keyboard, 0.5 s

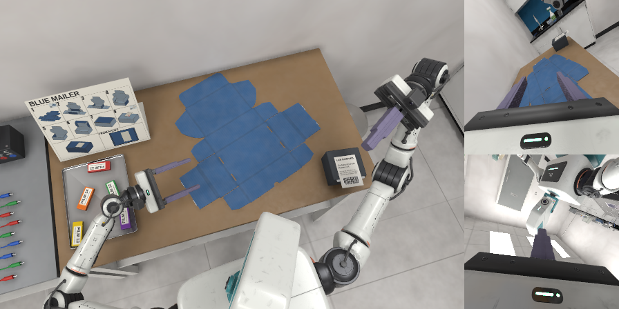R 309 674 291, -68 -1 -73, 70 31 -65, 0. L -124 1035 338, 86 22 45, 32 46 -83, 80. Base. Camera 1181, 1 93 37, 100 -1 0

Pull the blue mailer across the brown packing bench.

R> a20 f77 w66 i5 e14 l6 L> d17 f27 w24 k18 j13
